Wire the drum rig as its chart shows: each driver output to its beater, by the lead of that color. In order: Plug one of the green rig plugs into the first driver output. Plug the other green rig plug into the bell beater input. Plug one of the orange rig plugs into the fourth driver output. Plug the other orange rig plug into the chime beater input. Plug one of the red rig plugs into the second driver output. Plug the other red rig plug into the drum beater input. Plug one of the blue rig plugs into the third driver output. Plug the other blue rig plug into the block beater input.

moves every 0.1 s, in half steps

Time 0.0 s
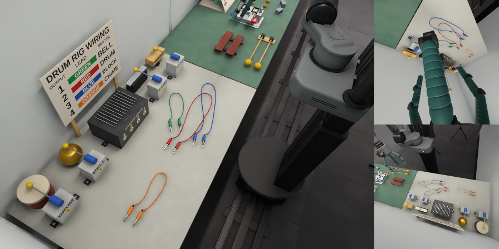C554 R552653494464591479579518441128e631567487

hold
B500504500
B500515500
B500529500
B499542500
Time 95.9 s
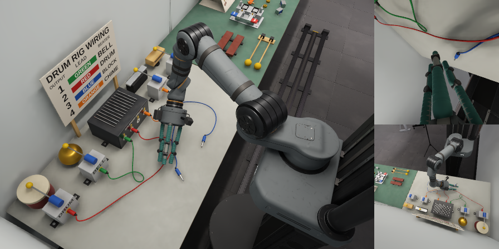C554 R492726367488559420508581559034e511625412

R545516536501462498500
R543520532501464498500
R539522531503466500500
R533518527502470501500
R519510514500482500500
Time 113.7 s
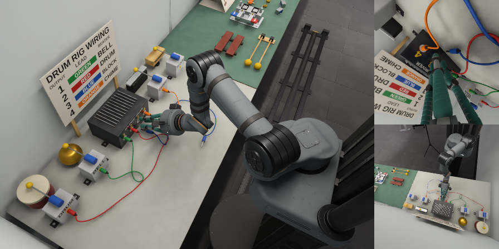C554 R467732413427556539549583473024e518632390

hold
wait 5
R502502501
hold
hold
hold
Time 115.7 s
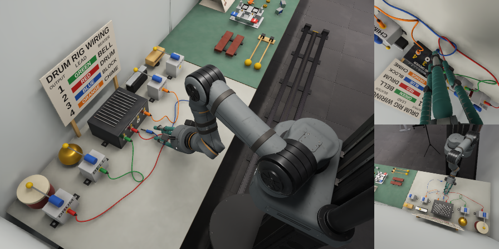C554 R484731399441559554544580460034e517631373

R500500500
hold
hold
hold
R490508513497484498496
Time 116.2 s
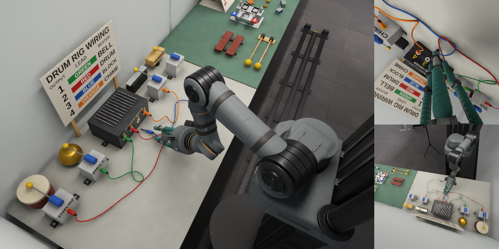C554 R483731399440560553545580460034e516630372

R478516526496468495500
R474522535496462495500
R475524531496462495500
R478524523496470495500
R480526517497480498496
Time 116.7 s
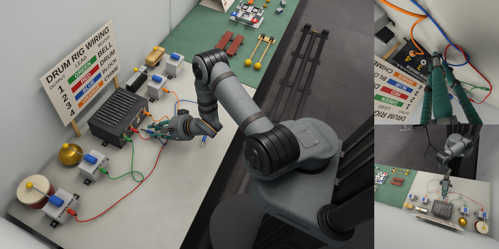C554 R477737407431564533558577473029e522632393

R486524509498490499500
R495518504
R498508499
R502506501500500500474
R500508503
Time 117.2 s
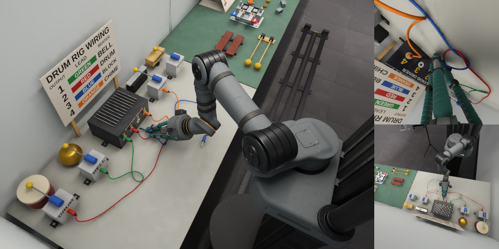C554 R475740407429564530559577475019e522635396

hold
hold
hold
hold
hold
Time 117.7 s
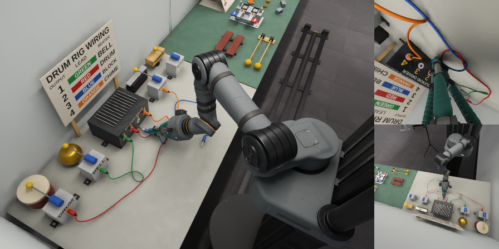C554 R476741407430564530559577475003e523636396

R500492500
R500482500
R500472500
R500466500
R500476500
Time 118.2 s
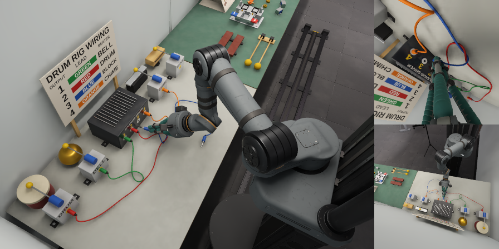C554 R476735407430564531559577475003e523630395

hold
hold
hold
hold
R516504492
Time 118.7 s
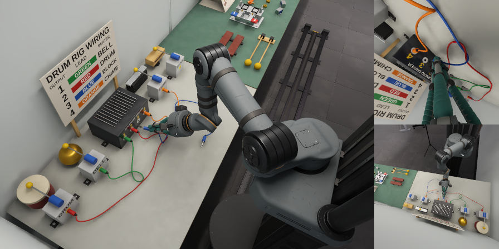C554 R476734407430564531559577475003e523629395

R530510483
R526520485
R513530492
R503526500
R500514500
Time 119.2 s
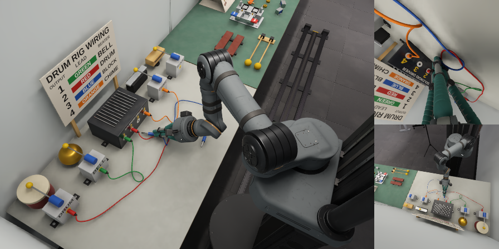C554 R480740405429564531559577475003e527636397

R501506498
R500502500500500500525
hold
R499498502
hold
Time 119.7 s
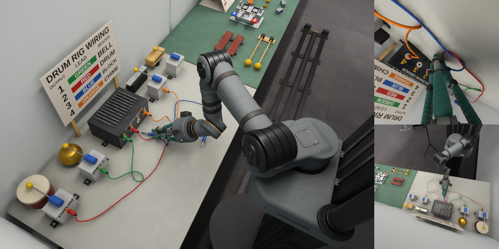C554 R480740405429564531559577475021e526636397

R501494498500500500517
R508480496
R516462492
R531454485
R540458482
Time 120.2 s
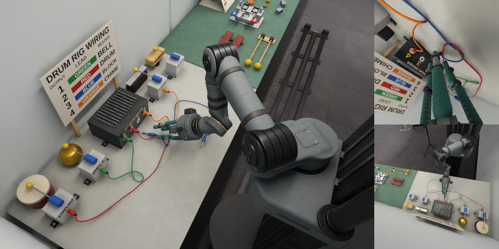C554 R485732402430564531559577475034e530629398

R540468482e547470507
R532478487
R517488490
hold
hold
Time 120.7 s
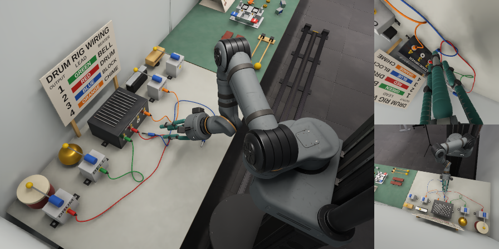C554 R491728400429564531559577475034e538625399

hold
hold
R477508508500506503500
R453516517502512507500
R436528520504516511500
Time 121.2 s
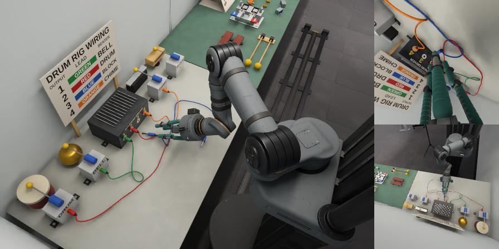C554 R484730403429561535555579472034e532628396

R436536520506518512500
R456542512506514509500
R478542503505508504500
R492532501503504502500
R497520500
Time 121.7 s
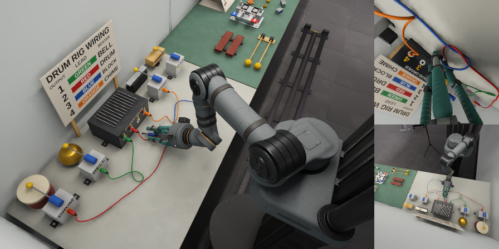C554 R476740404428555542547583471034e521641387

R503512502
R504512505500502497466
hold
R504510508
hold
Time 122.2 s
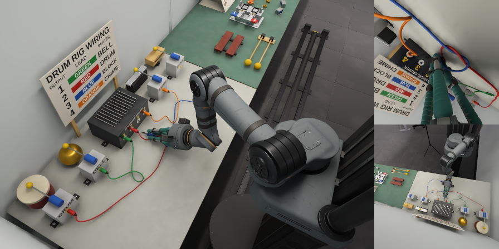C554 R476740404428555542547583471018e521642387

hold
hold
R504508508
hold
R504504508
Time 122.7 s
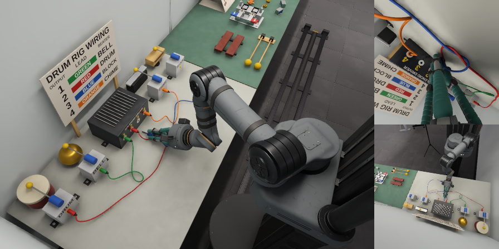C554 R476740404428555542547583471016e521643387

R504498508
R502490507
R500476503
R500466500
R501476498
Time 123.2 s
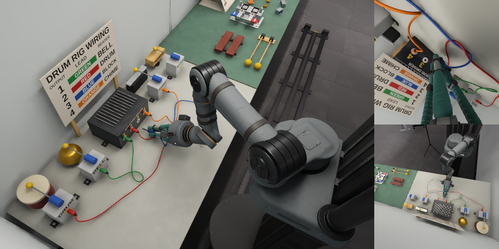C554 R476735405429556543548583471016e521637386

R500492500
hold
hold
hold
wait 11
R504494505504502508500
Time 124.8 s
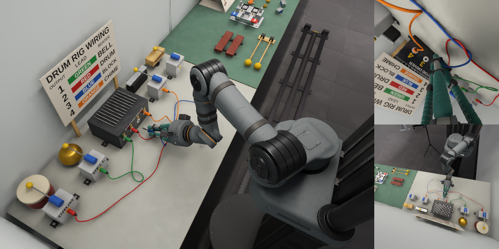C554 R476735405429556543548583471016e521636386

R507488510509502514500
R509486512510502517500
R508486513509502514500
R504492508506500509500
hold
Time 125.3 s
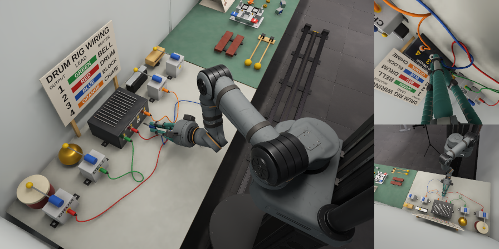C554 R478732407424544548537590476016e527642387

hold
hold
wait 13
R497498500
R490498503500502500500
R478498509
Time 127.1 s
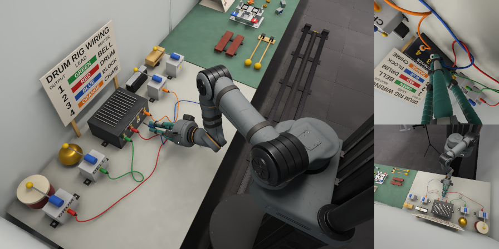C554 R477732408424544548537590476016e526642387

R469500515
R473500517
R478500513498500499500
R483500510
R483498510
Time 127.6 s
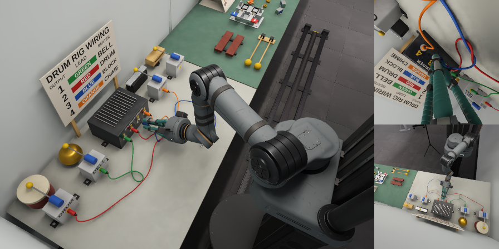C554 R470732411424545548537589475016e521640385

R483498510502500501500
R479496512
R478496513
R478496513502500504500
R474496515
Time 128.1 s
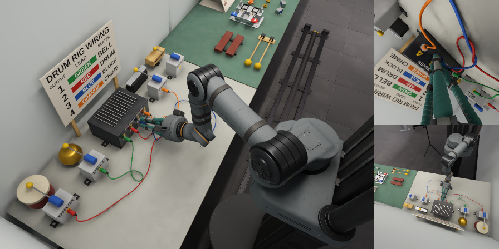C554 R467731413425545548537590475016e519640385

R472496514
R479498512
hold
R496498502502498501500
R502500497501498498500
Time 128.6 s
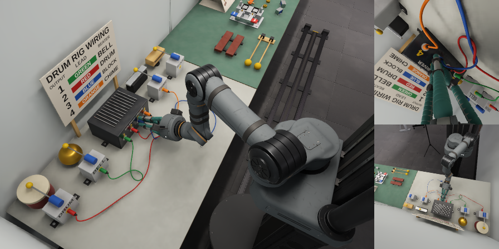C554 R466731414424544548537590475016e518640384

R505500496
R505500496500500500510
R505500496500500500508
hold
R500500500
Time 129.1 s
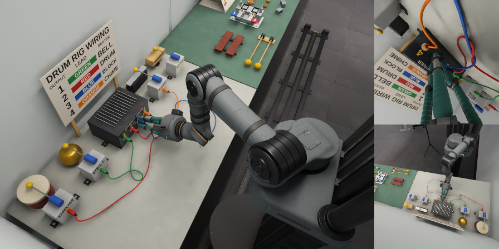C554 R466731414424544548537590476024e518640384

hold
hold
hold
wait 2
R513480492500500500510
R529460484500498500500
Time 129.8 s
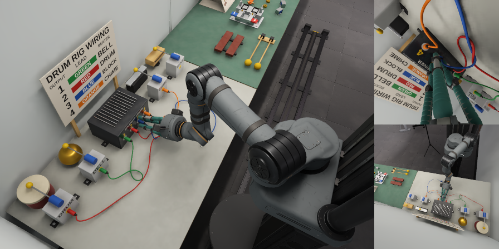C554 R467730413424544548537590476025e519638385

R540462482498486499500
R545476486498472499500
R548488496498464499500
R550492500498462499500
R553494499498460499500
